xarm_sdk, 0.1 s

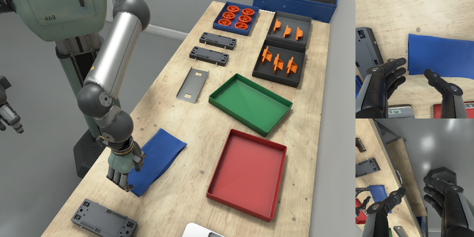R 477 -223 203, 13 9 -99, -83 -53 -16, 38, tips 0 -29 145, 23 27 146, 0 27 147, -23 27 147. L 681 49 74, 1 0 -100, -54 84 0, 38, tips 0 29 145, 23 -27 147, 0 -27 147, -23 -27 147. Camera 1077 46 775, -60 23 -77, 37 93 0
right.set_servo_cartesian([476.9, -223.0, 203.2, -170.7, 0.5, -57.7])
right.set_gripper_position(256)
right.move_thumb(0.0, -28.6, 145.0)
right.move_index(23.0, 27.2, 146.4)
right.move_middle(0.0, 27.0, 146.8)
right.move_ring(-23.0, 26.6, 146.5)
left.set_servo_cartesian([681.3, 49.0, 73.5, -179.7, 0.3, -147.0])
left.set_gripper_position(256)
left.move_thumb(0.0, 28.8, 144.9)
left.move_index(23.0, -27.1, 146.8)
left.move_middle(0.0, -26.8, 146.9)
left.move_ring(-23.0, -26.9, 146.6)

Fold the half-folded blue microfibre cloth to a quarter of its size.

right.set_servo_cartesian([477.1, -221.4, 204.2, -170.7, 0.5, -57.6])
right.set_gripper_position(259)
right.move_thumb(0.0, -28.7, 145.0)
right.move_index(23.0, 27.3, 146.4)
right.move_middle(0.0, 27.4, 146.8)
right.move_ring(-23.0, 26.7, 146.5)
left.set_servo_cartesian([680.4, 51.3, 73.6, -179.7, 0.3, -147.0])
left.set_gripper_position(257)
left.move_thumb(0.0, 29.1, 145.5)
left.move_index(23.0, -26.6, 146.5)
left.move_middle(0.0, -26.9, 146.9)
left.move_ring(-23.0, -26.2, 147.3)
